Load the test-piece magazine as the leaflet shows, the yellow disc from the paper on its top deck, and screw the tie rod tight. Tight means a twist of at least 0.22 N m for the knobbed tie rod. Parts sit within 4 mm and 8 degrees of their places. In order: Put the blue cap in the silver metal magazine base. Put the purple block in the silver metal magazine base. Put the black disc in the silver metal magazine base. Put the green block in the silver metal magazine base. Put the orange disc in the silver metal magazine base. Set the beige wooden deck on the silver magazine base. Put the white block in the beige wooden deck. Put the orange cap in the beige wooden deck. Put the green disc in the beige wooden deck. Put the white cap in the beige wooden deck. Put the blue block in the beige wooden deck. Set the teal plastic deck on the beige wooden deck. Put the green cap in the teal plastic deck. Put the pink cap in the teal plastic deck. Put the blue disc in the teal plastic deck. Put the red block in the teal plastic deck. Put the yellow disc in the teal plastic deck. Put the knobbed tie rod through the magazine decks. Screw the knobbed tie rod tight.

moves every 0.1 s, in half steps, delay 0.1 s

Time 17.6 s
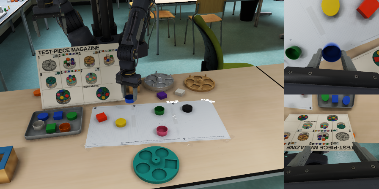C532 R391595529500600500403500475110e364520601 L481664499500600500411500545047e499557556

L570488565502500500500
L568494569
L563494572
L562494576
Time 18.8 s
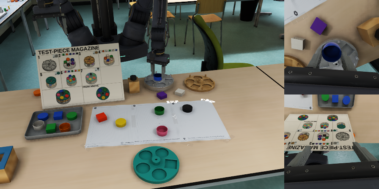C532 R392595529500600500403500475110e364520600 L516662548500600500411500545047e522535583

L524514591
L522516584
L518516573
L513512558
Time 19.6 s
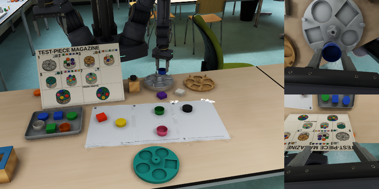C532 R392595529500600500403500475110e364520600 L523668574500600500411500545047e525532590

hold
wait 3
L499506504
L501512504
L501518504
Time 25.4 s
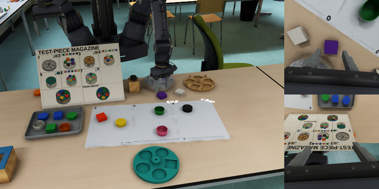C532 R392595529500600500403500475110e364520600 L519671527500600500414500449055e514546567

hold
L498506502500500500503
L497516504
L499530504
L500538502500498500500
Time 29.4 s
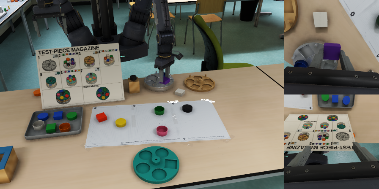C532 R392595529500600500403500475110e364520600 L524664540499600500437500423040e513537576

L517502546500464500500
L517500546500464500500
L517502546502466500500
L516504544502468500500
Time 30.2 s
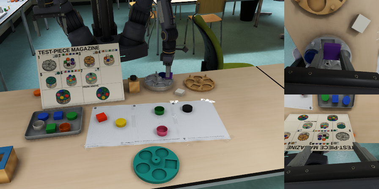C532 R392595529500600500403500475110e364520600 L530666559500600500481500402040e516534581

hold
hold
hold
L500504502500498500500
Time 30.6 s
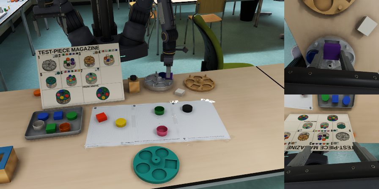C532 R392595529500600500403500475110e364520600 L530668561500600500484500401040e517535580

L500512502
L500518500
L500522500
L500520500498500500500
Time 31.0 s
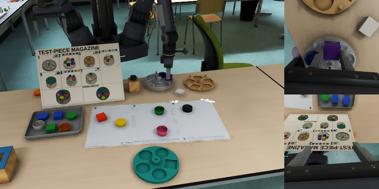C532 R392595529500600500403500475110e364520600 L530671560500600501485500401040e518537578

L500516502
L502514502
L502514502
hold
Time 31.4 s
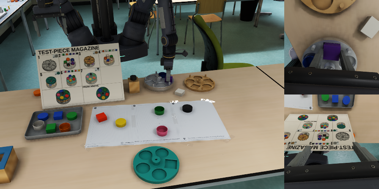C532 R391595529500600500403500475110e364520600 L530674560500600499485499401041e520540576

hold
L500500500
hold
hold
L502500502
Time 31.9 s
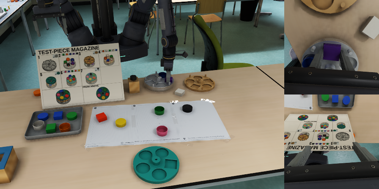C532 R392595529500600500403500475110e364520600 L530675561500600500485500401041e520541575

L501500504
hold
L501500504500500500515
L501500504500500500507
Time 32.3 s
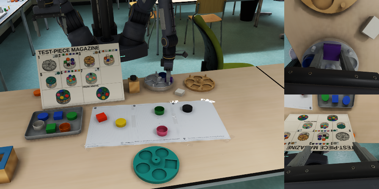C532 R392595529500600500403500475110e364520600 L530675561499600500485500401041e521541575

hold
L500500502
hold
hold
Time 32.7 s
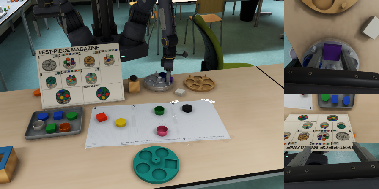C532 R392595529500600500403500475110e364520600 L530676561499600500485500401048e521541575

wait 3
L500490502
L500480500
L500466500
L501454496500500500505
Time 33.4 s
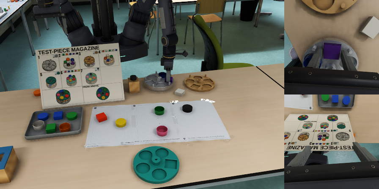C532 R392595529500600500403500475110e364520600 L530674561499600500485500401048e520539577

L502446478500508500500
L509448455500518500504
L515468436500526500500
L522488423500532500500
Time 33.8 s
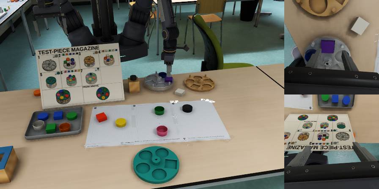C532 R392595529500600500403500475110e364520600 L531663556499600500479500402053e516533582

L523500419500534500500
L523500415500534500504
L521502417500534500500
L523504417500536500506
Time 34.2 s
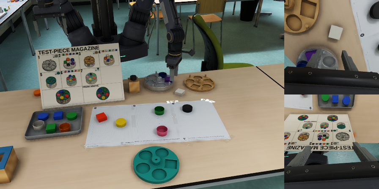C532 R392595529500600500403500475110e364520600 L536662538499600500456500410052e518538577

L521502418498534500500
L519500416498534500500
L522498413498534500500
L524502413500532500504
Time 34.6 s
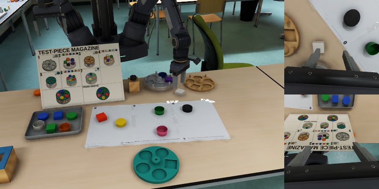C532 R392595529500600500403500475110e364520601 L541663522499600500437500423058e521547569

L522512423498530500500
L520524433498526500500
L514532452498514500500
L509536467498506500500
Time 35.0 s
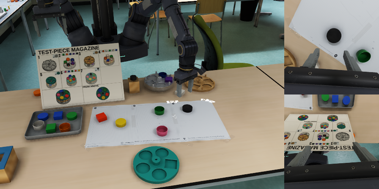C532 R392595529500600500403500475110e364520601 L546665503499600501419500441062e524560561

L506530483
L504520491
hold
hold
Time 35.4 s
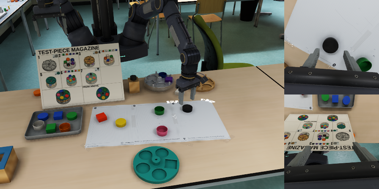C532 R392595529500600500403500475110e364520601 L548672498499600500417500444062e525568558

L500498502
hold
L500500502
L502506500
L504514499500500500503
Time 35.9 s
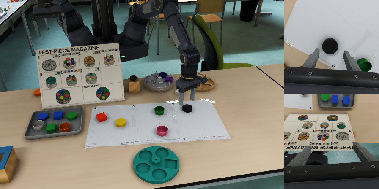C532 R392595529500600500403500475110e364520601 L548672497499600500417500444062e525569558

L506528499
L506536501
L506532501
L504520501500500500497
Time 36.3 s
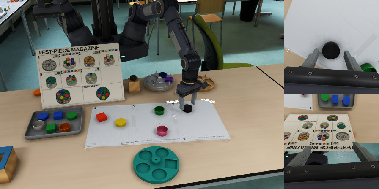C532 R392595529500600500403500475110e364520601 L549679497499600500417500444065e526573556

L502508502
hold
hold
L500498502500500500497
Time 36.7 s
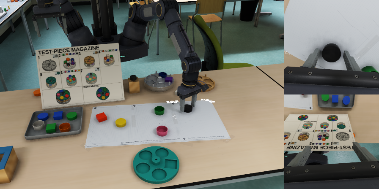C532 R392595529500600500403500475110e364520601 L549681497499600500417500444062e526576556

hold
L500500502500500500497
hold
L500498502500500500497
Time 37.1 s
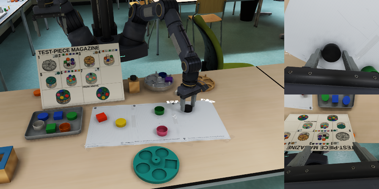C532 R392595529500600500403500475110e364520601 L549681497499600500417500444056e526576556

hold
L500498500500500500497
hold
L500498502500500500497
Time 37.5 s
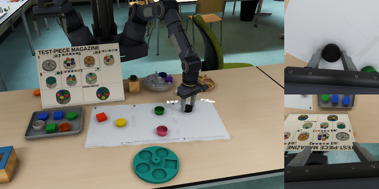C532 R392595529500600500403500475110e364520601 L549681497499600500417500444050e526576555

hold
L500498502498500500497
hold
L500498502500500500497
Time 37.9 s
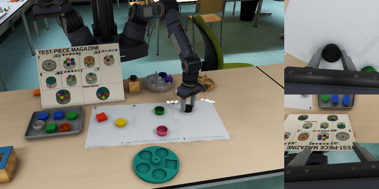C532 R392595529500600500403500475110e364520601 L549681497499600500417500444048e526576556

hold
L500498502500500500497
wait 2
L500492502
L500482502
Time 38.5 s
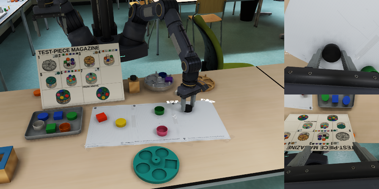C532 R392595529500600500403500475110e364520601 L549681497499600500417500444048e526576556

L500464502
L499448506
L492436519500504500500
L483432535500508500500
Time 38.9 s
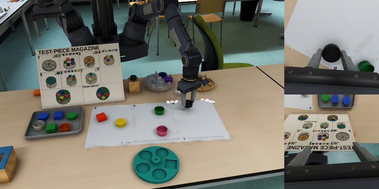C532 R392595529500600500403500475110e364520601 L549672498499600500417500444048e526571557

L470450557500514500500
L456474575500518500500
L451486580500518500500
L451488582502520500500
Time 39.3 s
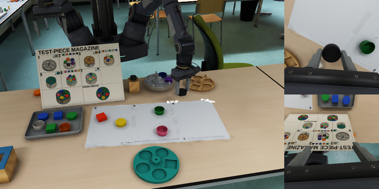C532 R392595529500600500403500475110e364520601 L542664510500600500412499453048e524555565

L450492584502520500500
L449494581500520500500
L449496581500520500500
L452496584502520500500
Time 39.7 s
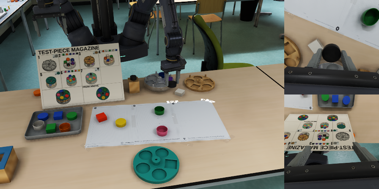C532 R392595529500600500403500475110e364520600 L531662528500600500406500467048e521543573

L455496583502518500500
L460496578500518500500
L469510563500516500500
L474528548500512500500
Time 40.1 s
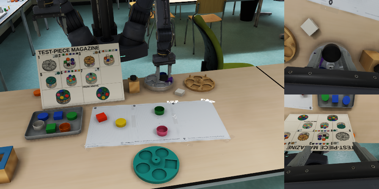C532 R392595529500600500403500475110e364520600 L522662544500600500402500480048e518535581

L485540525
L494538509
L499532504
L501522504
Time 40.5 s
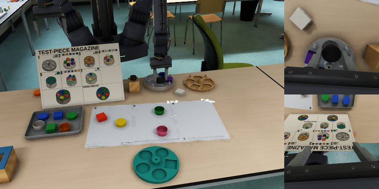C532 R392595529500600500403500475110e364520600 L519670549500600500401500484048e517538577

L502510502
hold
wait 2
L502500500
L502504498
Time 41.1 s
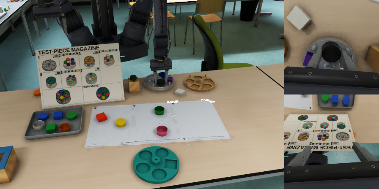C532 R392595529500600500403500475110e364520600 L519672549500600500401500484048e517540574

L502506498
L504504501
hold
hold
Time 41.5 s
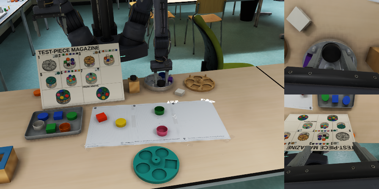C532 R392595529500600500403500475110e364520600 L520673548500600500401500484048e518541574

hold
L500502502
L502506502
L502508500
L500508500
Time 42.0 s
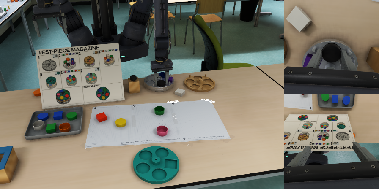C532 R392595529500600500403500475110e364520600 L520674548500600500401500484048e518541573

L500508500
L502506500
hold
hold
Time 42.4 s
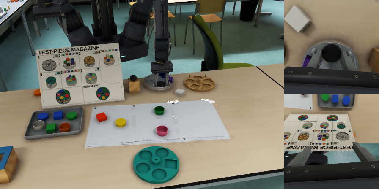C532 R392595529500600500403500475110e364520600 L520676548500600500401500484048e518543572

L502502502500500500507
hold
hold
hold
hold
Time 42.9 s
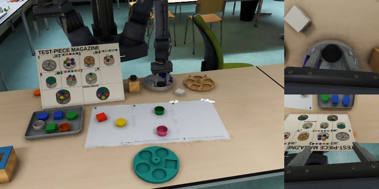C532 R392595529500600500403500475110e364520600 L520676548500600500401500484055e518543572

hold
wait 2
R499502496500496500500 L500490502
R498508487500492500494 L500480502
R497518475500488500500 L500464502
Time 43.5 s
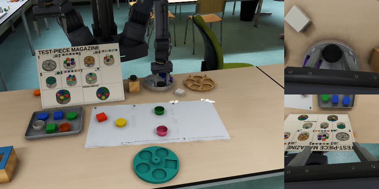C532 R392595528500600500404500474110e364520600 L520676548500600500401500484055e518543572

R498526461500482500486 L502450502500498500500
R496538440500474500500 L515440505500490500500
R495548425498468500492 L531442508500480500503
R497550416498464500500 L547462511500470500500
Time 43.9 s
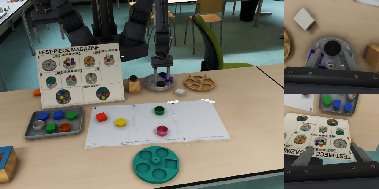C532 R391601519500600500408500461096e366520590 L521666549500600500402500481055e518536580

R498546418498464500493 L554484513500466500500
R500546420498464500500 L561496512500464500497
R497548424498464500494 L561498512500464500500
R498546428498462502500 L561500512500464500500
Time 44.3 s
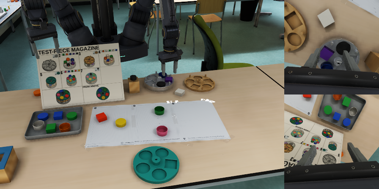C532 R391612501500600500422500438081e370524572 L532661551500600500409500458058e522533586

R500540439498464502495 L558502514500466500500
R503542444498464500500 L560498514500464500497
R501550445500464500495 L562496515500462500496
R501552447500462500500 L563496513500464500500
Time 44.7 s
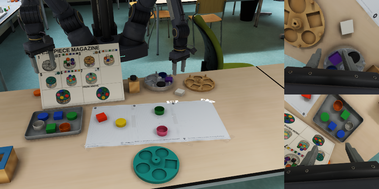C532 R391622487500600500441500419070e372531557 L545661554499600500424500436052e527534588

R497550453498462500497 L563498513500464500500
R500550459498464500500 L561498512500464500500
R501552464498464500497 L558500514500464500500
R501554465498464500500 L556508513500464498503
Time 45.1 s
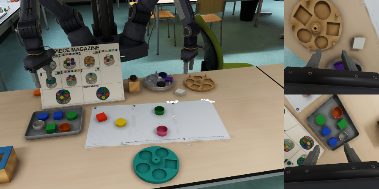C532 R391633477500600500466500406062e373541545 L559661556499600500444500417051e531536589

R500552469500464500497 L555516511500466498500
R500552469500464500500 L545524509500472500500
R502552468498464500497 L537528510500478500500
R503554466498464500500 L525524507498486500496
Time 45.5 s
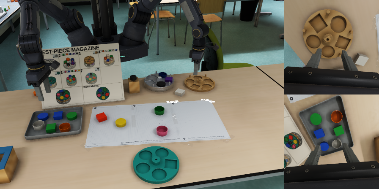C532 R392645469500600500493501400056e373550537 L570664559499600501466500406054e536541587

R503556466498466500500 L513516505498492500500
R505566476500474500500 L505508503
R505570487500484500500 L502502502500498498506
R503566495498492500500
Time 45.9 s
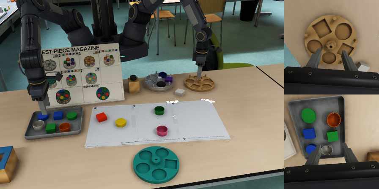C532 R393658462500600500517500401053e374562529 L574668559499600500473500404050e539545586

R500556500498498500503 L498498502500500500500
R500538502
R499522504 L500498502
R498508502
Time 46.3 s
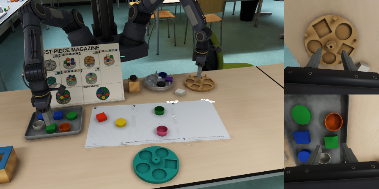C532 R393670461501600500520500402053e375570526 L574668559500600500473500404050e539545586

R498502502500500500503
R500500502500500500496
hold
hold
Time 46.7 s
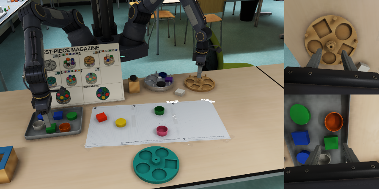C532 R393671461501600500520500402056e375570525 L574668560500600500473500404050e539544586

R500496502500500500506
hold
hold
hold
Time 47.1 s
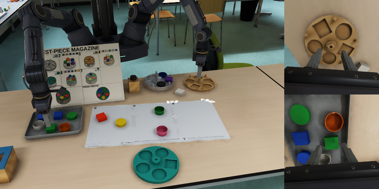C532 R393671462500600500520500402052e375570526 L574668559500600500473500404050e539544586

hold
hold
hold
R499498504
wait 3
R498506502
R498514502498500500497
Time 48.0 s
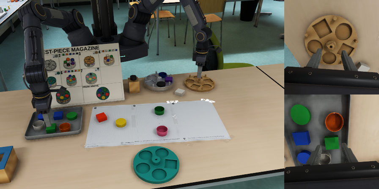C532 R393671462500600500520500402052e375570526 L574668559500600500473500404050e539545586

R498528502498498500507
R496538501500498500500
R496534499
R496522499
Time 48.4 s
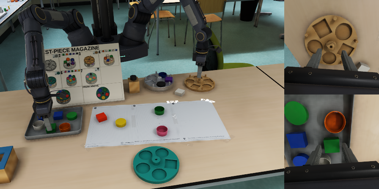C532 R392678462501600500521500402049e375573524 L574668559500600500473500404050e539545586

hold
hold
R500498502
R500500502500500500497
hold
